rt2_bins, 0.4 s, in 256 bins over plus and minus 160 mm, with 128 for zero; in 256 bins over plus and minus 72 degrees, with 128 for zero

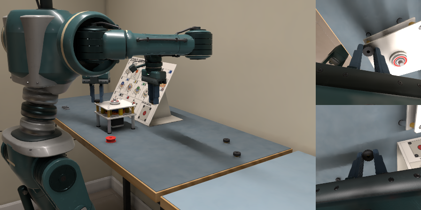R 408 -83 147, 0 0 -100, 18 98 0, 23. L 314 174 123, 0 0 -100, 67 -74 0, 25. Base. Camera -480 -1050 455, 67 71 -24, 73 -69 0

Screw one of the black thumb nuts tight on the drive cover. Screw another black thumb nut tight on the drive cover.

0 128 128 128 128 128 128 228 128 128 129 128 128 110 203 128 128 128
